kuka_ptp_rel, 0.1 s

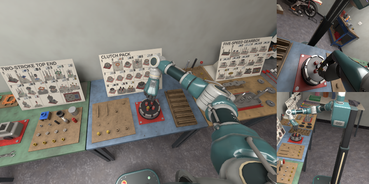R joints 56 34 -62 67 92 -107 -122, 503 -180 925, 0 0 -100, -89 46 0, 1, tips 15 35 125, 16 57 126, 6 44 66, -10 42 58, -21 40 53. Torso joints 814. Base. Head -11 53. Camera 127 -18 1527, 59 -11 -80, -19 -98 0

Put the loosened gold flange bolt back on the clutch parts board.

PTP_REL {A1 -1.05, A2 0.92, A3 1.53, A4 2.92, A5 1.28, A6 1.66, A7 5.78}
GRIP(0.0)
